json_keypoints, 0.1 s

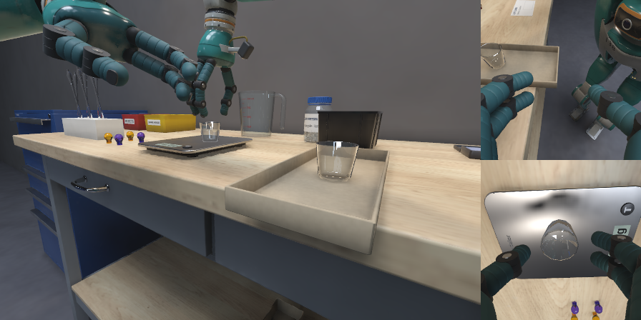R 684 -44 91, 11 11 -99, -72 70 0, 62, tips 0 -40 146, 12 39 147, -12 39 147. L 419 27 116, -61 -62 -50, -71 70 -1, 56, tips 0 37 146, 12 -36 147, -12 -36 147. Camera 188 -16 85, 96 -17 -22, -18 -98 0
{"right": {"points": [670.8, -56.7, 209.3, 713.2, -72.4, 90.8, 654.6, -15.3, 90.5], "thumb": [0.0, -40.2, 145.8], "index": [11.5, 38.6, 147.0], "middle": [-11.5, 38.8, 146.7]}, "left": {"points": [491.3, 100.7, 176.4, 391.6, 53.1, 116.1, 445.5, 0.0, 116.5], "thumb": [0.0, 36.9, 145.5], "index": [11.5, -35.8, 146.5], "middle": [-11.5, -36.0, 146.7]}}

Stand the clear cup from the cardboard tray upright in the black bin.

{"right": {"points": [643.3, -71.2, 218.9, 683.4, -88.8, 99.8, 624.3, -31.3, 100.0], "thumb": [0.0, -40.6, 145.8], "index": [11.5, 38.7, 147.1], "middle": [-11.5, 39.4, 146.8]}, "left": {"points": [491.2, 100.2, 176.4, 391.5, 52.7, 116.1, 445.5, -0.6, 116.4], "thumb": [0.0, 37.1, 145.5], "index": [11.5, -36.1, 146.6], "middle": [-11.5, -35.8, 146.7]}}
